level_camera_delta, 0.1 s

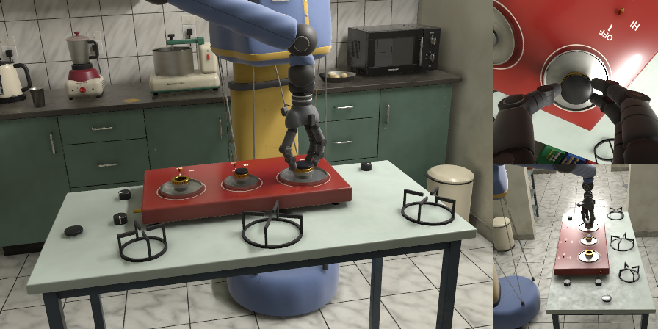R 144 520 1425, 0 100 0, 81 0 58, 51, tips 0 -37 176, 15 36 178, -15 37 178. Base. Camera 632, -2 34 94, 100 5 0

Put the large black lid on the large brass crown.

R500500500500500500485t500509498i500494498m500490498 B500500500
